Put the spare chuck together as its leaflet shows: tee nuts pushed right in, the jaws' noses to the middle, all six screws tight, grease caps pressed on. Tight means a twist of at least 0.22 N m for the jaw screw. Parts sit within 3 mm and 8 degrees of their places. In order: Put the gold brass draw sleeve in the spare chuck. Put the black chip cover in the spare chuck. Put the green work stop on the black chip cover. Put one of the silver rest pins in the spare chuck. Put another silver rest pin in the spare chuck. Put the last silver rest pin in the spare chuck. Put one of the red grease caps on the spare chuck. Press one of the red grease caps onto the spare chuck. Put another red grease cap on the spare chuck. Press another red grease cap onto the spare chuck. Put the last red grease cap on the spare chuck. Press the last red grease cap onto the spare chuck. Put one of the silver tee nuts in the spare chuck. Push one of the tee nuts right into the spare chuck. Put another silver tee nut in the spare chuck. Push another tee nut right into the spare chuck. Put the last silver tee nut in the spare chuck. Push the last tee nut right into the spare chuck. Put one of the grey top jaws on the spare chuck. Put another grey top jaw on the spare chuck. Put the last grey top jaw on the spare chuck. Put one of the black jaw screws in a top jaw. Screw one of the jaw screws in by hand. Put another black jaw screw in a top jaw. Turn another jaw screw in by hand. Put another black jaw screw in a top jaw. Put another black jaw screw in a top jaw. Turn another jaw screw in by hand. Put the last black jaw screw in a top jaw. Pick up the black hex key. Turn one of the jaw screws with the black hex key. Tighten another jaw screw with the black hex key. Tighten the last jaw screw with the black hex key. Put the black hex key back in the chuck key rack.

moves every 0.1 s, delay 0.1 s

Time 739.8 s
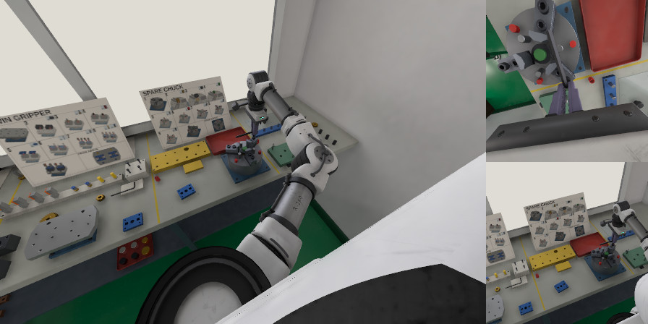C549 R513620404499600500465500594007e546580322 E474549

hold
hold
R500504501500496500500
R500503501500491500500
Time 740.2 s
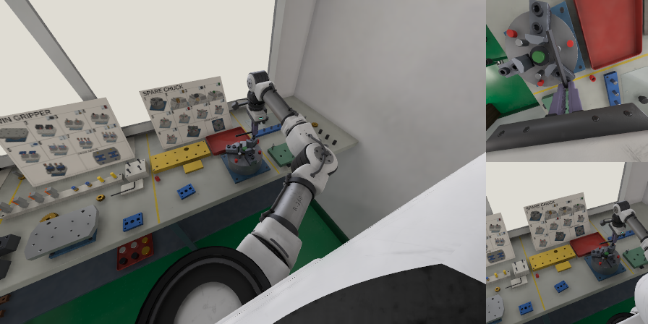C549 R513620404499600499469500595007e546580322 E474549

R500503501500488499500
R500503501500490499500
R500503501500498500500
R500503500500506500500
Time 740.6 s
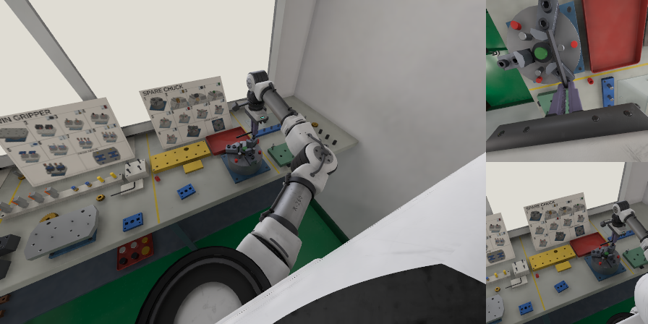C549 R513619404499600499456500590007e545580322 E474549

R500503500500511500500
R500502500500511500500
R500502500500507500500
R500500500500503500500
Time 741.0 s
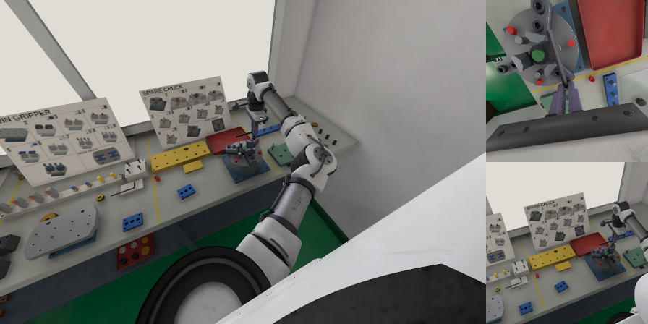C549 R513620404499600500468500595007e545581322 E474549

hold
hold
R500501500500498500500
R500502500500496500500
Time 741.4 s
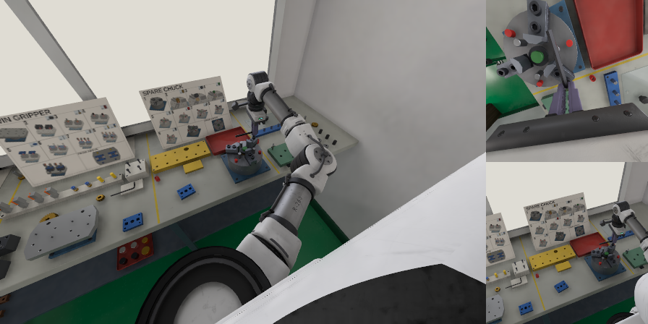C549 R513620404499600500470500595007e545581322 E474549

R500503500500495500500
R500502500500496500500
R500502500500497500500
hold
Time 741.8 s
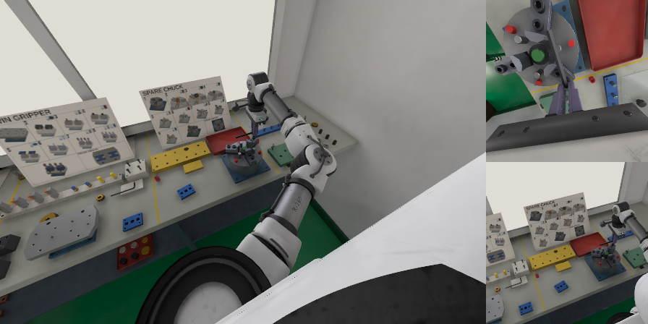C549 R513621404499600500464500593007e545581322 E474549

hold
R500501500
R500501500500500500515
R500500500500500500505
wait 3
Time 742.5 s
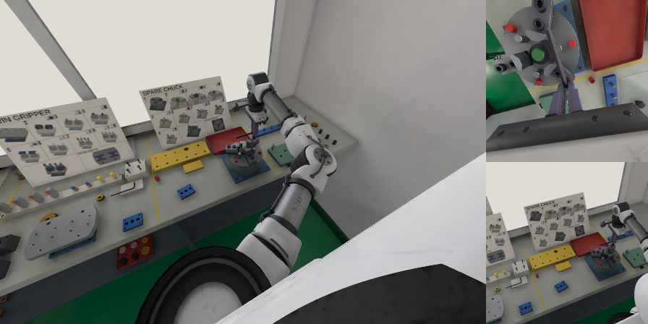C549 R513621404499600500463500593011e545581322 E474549

hold
hold
hold
R500501500501500499500
R499502500501500497500
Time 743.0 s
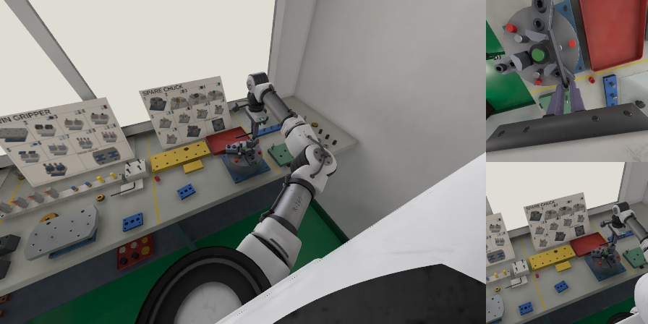C549 R513621404500600500463500593012e546581322 E474549

R499503499501500496500
R498503499501500496500
hold
R500501500501500499500
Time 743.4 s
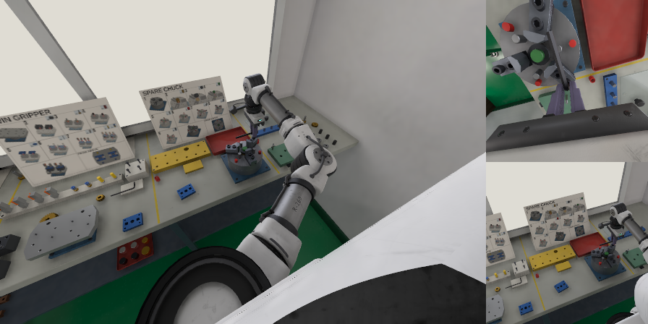C549 R512622404505600501463501593012e545581322 E474549

hold
R500500500
R500500500500500500503
hold
R500500500500500500488
hold
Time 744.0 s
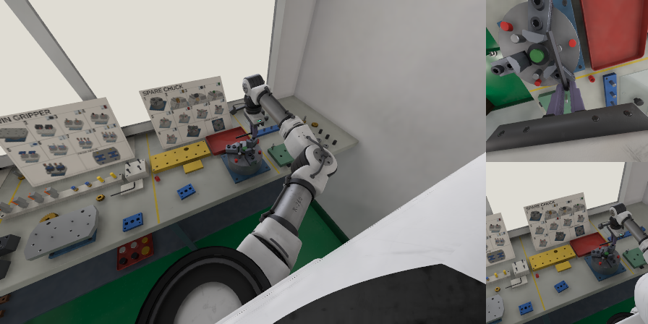C549 R512622404505600502463500593016e546581321 E474549

hold
hold
hold
hold
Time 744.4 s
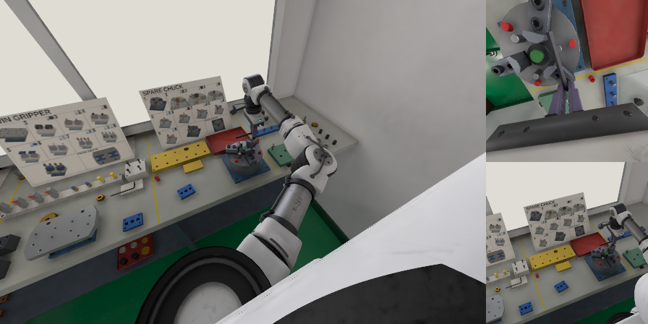C549 R512622404505600502463500593007e546581322 E474549

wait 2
R501500500499501502500
R501500500498502503500
R501500500498503504500
R501500500499502503500
